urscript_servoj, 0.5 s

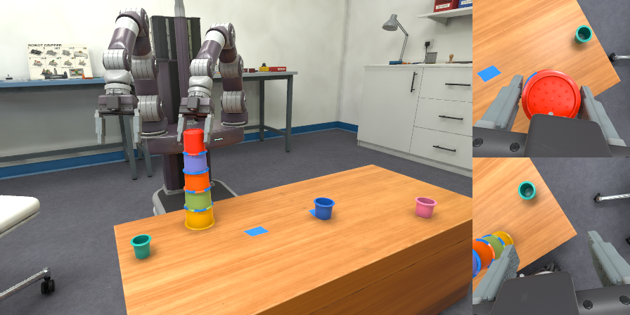R joints 22 0 10 116 0 34 0, 409 -331 293, 31 -13 -94, -37 -93 0, 90. L joints -38 14 22 87 0 27 1, 468 -131 281, 40 -31 -87, -61 -79 0, 70. Torso joints 291. Base. Camera 1261 -360 486, -86 40 -31, 42 90 -2
servoj([0.3836, 0.0015, 0.1823, 2.0246, -0.0038, 0.5930, 0.0015]) # right
rq_move(11) # right
servoj([-0.6670, 0.2388, 0.3901, 1.5109, -0.0063, 0.4759, 0.0108]) # left
rq_move(64) # left
set_torso([0.291])
set_base([0.000, 0.000, 0.0000])

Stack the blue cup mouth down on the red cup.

servoj([-0.6679, 0.2108, 0.3782, 1.5209, -0.0094, 0.5065, 0.0132]) # left
rq_move(27) # left
